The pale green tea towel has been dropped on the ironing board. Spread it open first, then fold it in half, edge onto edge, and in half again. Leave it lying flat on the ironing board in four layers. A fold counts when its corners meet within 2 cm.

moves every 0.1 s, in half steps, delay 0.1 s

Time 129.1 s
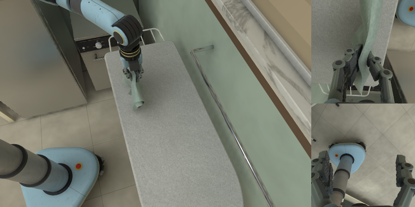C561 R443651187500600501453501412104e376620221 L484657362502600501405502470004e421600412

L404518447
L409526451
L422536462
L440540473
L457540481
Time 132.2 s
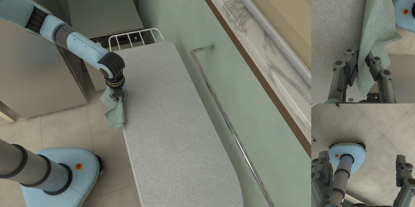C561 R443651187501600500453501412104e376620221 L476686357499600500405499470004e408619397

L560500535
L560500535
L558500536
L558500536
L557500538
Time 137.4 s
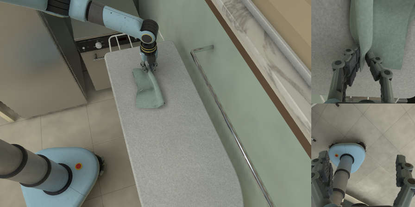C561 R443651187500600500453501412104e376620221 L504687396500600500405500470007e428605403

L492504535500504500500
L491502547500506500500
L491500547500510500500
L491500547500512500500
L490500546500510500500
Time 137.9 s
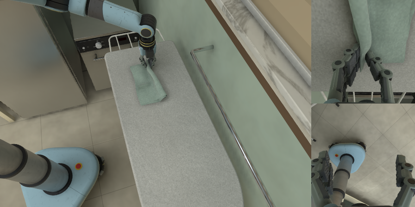C561 R443651187500600501453501412104e376620221 L502688406500600500403500477007e427602407

L490500543500508500500
L492500537
L495498524
hold
hold
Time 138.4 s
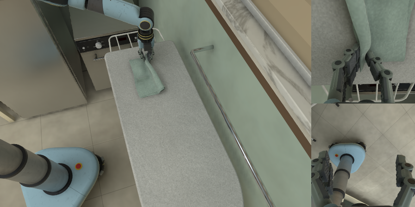C561 R443651187500600500453501412104e376620221 L500688414500600499402500480007e427599410

hold
hold
L500500500
L500500500500500500515
L503500501
L508498502500500500534
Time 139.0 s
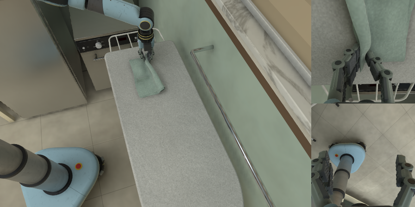C561 R443651187500600500453501412104e376620221 L500688414500600499402500480014e427599409

L515496503
L518496503502500499533
L521496504
L522494506501500502509
L527486507
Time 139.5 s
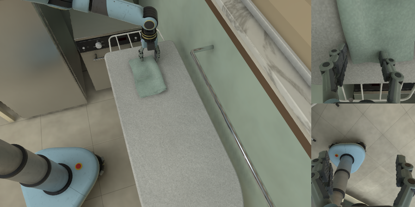C561 R443651187500600500453501412104e376620221 L505687415500600500402500480062e432600405

L531478505500500500500
L535470508
L536464507
L532456507
L524450505
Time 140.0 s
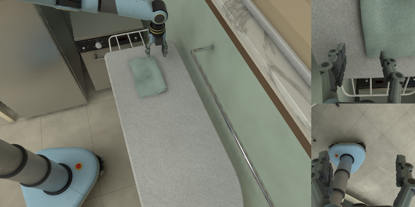C561 R443651187500600500453501412104e376620221 L514679416500600500402500480062e439598401

L514462504
L505482501
hold
hold
L488498472500480500503
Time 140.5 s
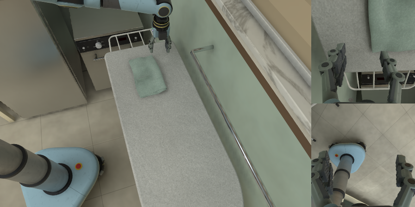C561 R443651187500600500453501412104e376620221 L516675417500600500402500480062e440596402

L479496445499458498506
L472494428499442498500
L472494428499432498503
L473496430499426498500
L474496436501426497500
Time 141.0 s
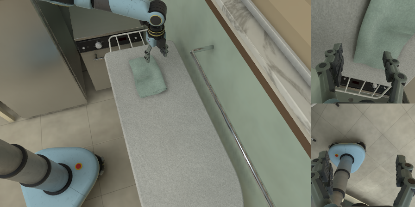C561 R443651187500600501453501412104e376620221 L510673401501600501423502436070e431598408

L478496443506428494500
L480498447510428489504
L480500449514430485500
L481502451517432481500
L482504453516434477500
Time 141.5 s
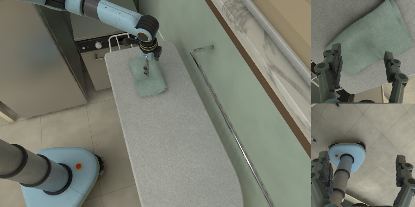C561 R443651187500600500453501412104e376620221 L504673388508599515477516404074e425604406

L483506455517434474504
L484510456517436469500
L484512456518438467500
L481514456517440462500
L480516454516440460500
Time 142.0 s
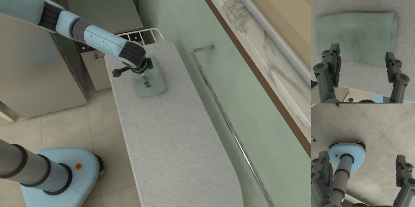C561 R443651187500600500453501412104e376620221 L500675377520591537537528411078e417619392

L479518452514442457500
L480520449512446453500
L478522446511450452500
L477524444508454454500
L479522448502464464500
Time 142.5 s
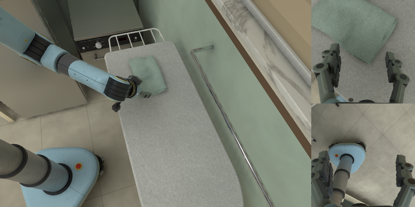C561 R443651187500600500453501412104e376620221 L495680364530576557582510443078e406631368

L482518457499474475500
L490510476497486488500
L495504491
hold
hold
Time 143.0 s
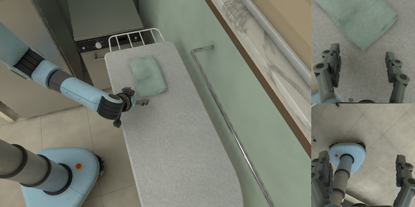C561 R443651187500600500453501412104e376620221 L492683358531573560589500454078e403633360

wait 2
L500500500500500500460
L500500500500500500460
L500500500500500500460
L500498500500500500460
L500498500500500500464
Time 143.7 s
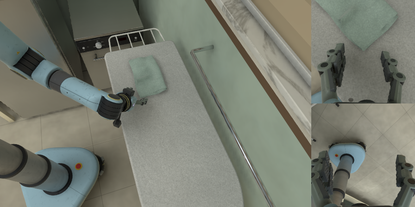C561 R443651187500600500453501412104e376620221 L492683358531573560589500454051e403633360

hold
L498500501
hold
hold
hold
L495498519500508500505
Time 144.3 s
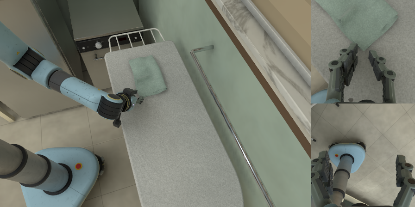C561 R443651187500600500453501412104e376620221 L492683358531573560589500454022e403633360

L489496541500518500512
L485496562500524500500
L483496570500528500511
L483496577500532500500
L480494581500536500510
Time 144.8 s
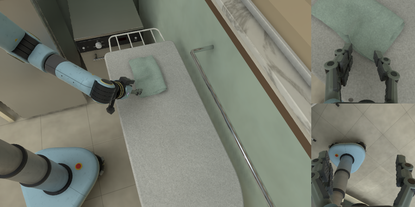C561 R443651187500600501453501412104e376620221 L489682373543573553577500436041e395629382

L478496585500536500500
L477498588500538500511
L479500587500536500500
L478500582498536501509
L480500577498534501500
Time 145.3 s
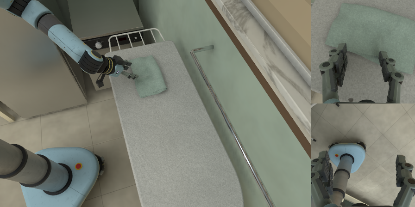C561 R443651187500600501453501412104e376620221 L484682395558573536553500415064e392605416

L481500571500532500506
L483502561500526500500
L485502550501522502500
L491502528
L497500511500504500500
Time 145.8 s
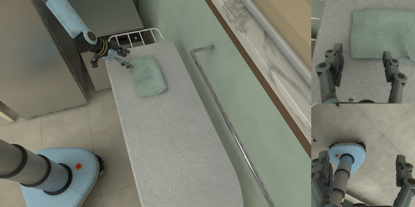C561 R443651187500600501453501412104e376620221 L480683409564573523533500406070e398584429

hold
hold
L500500504496500514491
L501500506492502526482
L504500507490502534500
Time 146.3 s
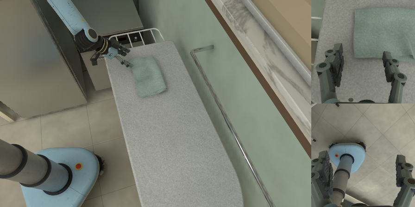C561 R443651187500600500453501412104e376620221 L480683410558579520532500405062e404579430

L504500507488500535481
L502500508488500535500
L501500509490500534488
L503502510490502534500
L504502511490502534500
